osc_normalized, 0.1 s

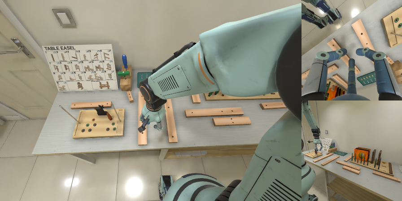R 283 214 187, -1 1 -100, 84 55 0, 26, tips 0 -22 146, 18 10 145, -17 10 146. Base. Camera 40 213 742, 54 3 -84, 5 -100 0

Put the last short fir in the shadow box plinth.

[0.056, -0.138, -0.013, 0.002, 0.004, 0.043, 0.61, 0.000, 0.000, 0.000, 0.000, 0.000, 0.000, 0.000, 0.000, 0.000, 0.000, 0.000, 0.000]
